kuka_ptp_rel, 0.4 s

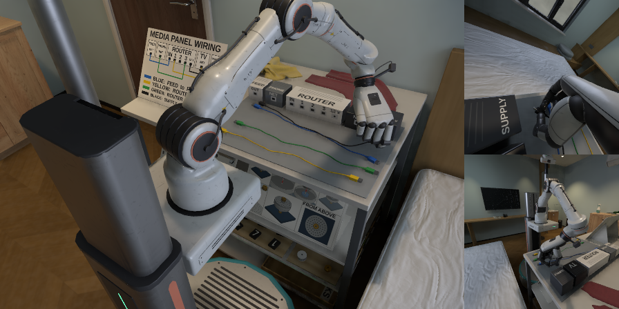R joints 14 53 75 -59 90 108, 615 -273 32, -1 0 -100, -69 -72 0, 0, tips 25 51 154, 26 81 156, 9 64 90, -14 61 80, -31 59 73. Torso joints 545. Base. Camera -373 -469 797, 59 48 -65, 58 -81 -8

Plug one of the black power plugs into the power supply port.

PTP_REL {A1 -0.27, A2 -3.25, A3 6.15, A4 -1.86, A5 -9.99, A6 -3.39}
GRIP(0.0)
